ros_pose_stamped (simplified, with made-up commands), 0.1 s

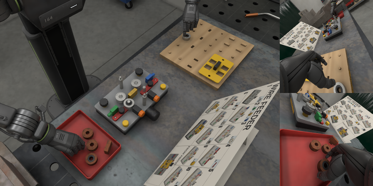R 527 -284 23, 0 0 -100, 77 63 0, 29, tips 13 11 105, 13 68 105, 5 36 62, -8 34 55, -18 33 50. L 461 376 96, 0 0 -100, -61 79 0, 30, tips 12 -10 104, 12 -69 105, 5 -36 62, -8 -34 55, -18 -33 50. Base. Camera 905 -339 778, -41 40 -82, 70 71 0
right_pose: {position: {x: 0.5270, y: -0.2842, z: 0.0233}, orientation: {x: -0.428, y: -0.904, z: 0.000, w: 0.002}}
right_gripper: {position: 0.0293}
right_thumb: {thumb_x: 0.0127, thumb_y: 0.0105, thumb_z: 0.1046}
right_index: {index_x: 0.0128, index_y: 0.0685, index_z: 0.1055}
right_middle: {middle_x: 0.0054, middle_y: 0.0364, middle_z: 0.0621}
right_ring: {ring_x: -0.0082, ring_y: 0.0339, ring_z: 0.0553}
right_little: {little_x: -0.0177, little_y: 0.0328, little_z: 0.0498}
left_pose: {position: {x: 0.4607, y: 0.3763, z: 0.0960}, orientation: {x: 0.323, y: -0.946, z: 0.001, w: 0.001}}
left_gripper: {position: 0.0298}
left_thumb: {thumb_x: 0.0121, thumb_y: -0.0102, thumb_z: 0.1043}
left_index: {index_x: 0.0122, index_y: -0.0687, index_z: 0.1053}
left_middle: {middle_x: 0.0053, middle_y: -0.0365, middle_z: 0.0620}
left_ring: {ring_x: -0.0083, ring_y: -0.0338, ring_z: 0.0553}
left_little: {little_x: -0.0177, little_y: -0.0326, little_z: 0.0498}
base: {forward: 0.0000, left: 0.0000, turn_left: 0.000}

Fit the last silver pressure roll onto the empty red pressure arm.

right_pose: {position: {x: 0.5271, y: -0.2843, z: 0.0232}, orientation: {x: -0.428, y: -0.904, z: 0.000, w: 0.002}}
right_gripper: {position: 0.0291}
right_thumb: {thumb_x: 0.0127, thumb_y: 0.0102, thumb_z: 0.1045}
right_index: {index_x: 0.0128, index_y: 0.0688, index_z: 0.1055}
right_middle: {middle_x: 0.0054, middle_y: 0.0365, middle_z: 0.0616}
right_little: {little_x: -0.0175, little_y: 0.0327, little_z: 0.0498}
left_pose: {position: {x: 0.4534, y: 0.4121, z: 0.0855}, orientation: {x: 0.372, y: -0.928, z: -0.003, w: -0.001}}
left_gripper: {position: 0.0300}
left_thumb: {thumb_x: 0.0122, thumb_y: -0.0101, thumb_z: 0.1044}
left_index: {index_x: 0.0122, index_y: -0.0680, index_z: 0.1053}
left_middle: {middle_x: 0.0053, middle_y: -0.0365, middle_z: 0.0621}
left_little: {little_x: -0.0175, little_y: -0.0326, little_z: 0.0498}
base: {forward: -0.0001, left: 0.0002, turn_left: 0.000}
